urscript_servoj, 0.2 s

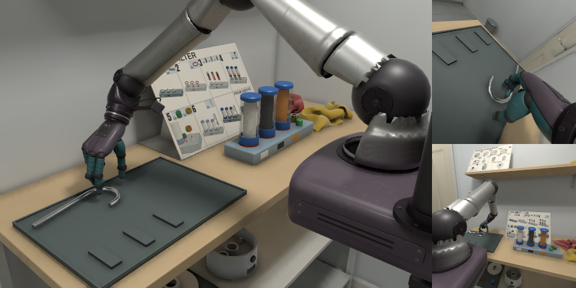R joints 2 63 17 69 27 56 -112, 596 184 41, 0 0 -100, -20 98 0, 53, tips 15 8 126, 22 88 127, 5 64 117, -10 40 66, -21 39 60. Torso joints 754. Base. Camera -124 648 484, 60 -70 -39, -76 -65 0
servoj([0.0308, 1.0949, 0.2888, 1.2004, 0.4714, 0.9743, -1.9504])
rq_move(114)
set_thumb([0.015, 0.008, 0.126])
set_index([0.022, 0.088, 0.127])
set_middle([0.005, 0.064, 0.117])
set_ring([-0.010, 0.040, 0.066])
set_little([-0.021, 0.039, 0.060])
set_torso([0.754])
set_base([0.000, 0.000, 0.0000])

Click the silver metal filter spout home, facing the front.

rq_move(68)
set_thumb([0.015, -0.012, 0.124])
set_index([0.016, 0.105, 0.124])
set_middle([0.005, 0.045, 0.079])
